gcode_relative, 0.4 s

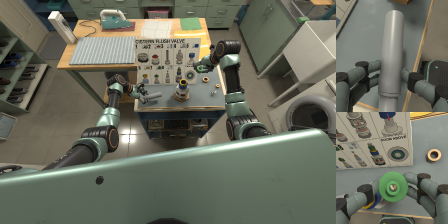R 628 -272 1094, 44 18 -88, -9 -97 -24, 32, tips 0 -24 145, 12 24 146, -12 26 146. L 583 61 933, 8 -53 -85, -99 -15 1, 23, tips 0 19 144, 12 -22 146, -12 -21 145. Base. Camera 115 -11 1659, 43 -6 -90, -15 -99 0

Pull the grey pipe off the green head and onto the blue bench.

T1 G91 G1 X11.1 Y-20.9 Z-105.9 A-11.6 B3.3 C-10.9 S17.6
T2 G91 G1 X0.5 Y0.6 Z-32.7 A2.9 B0.1 C0.6 S8.9
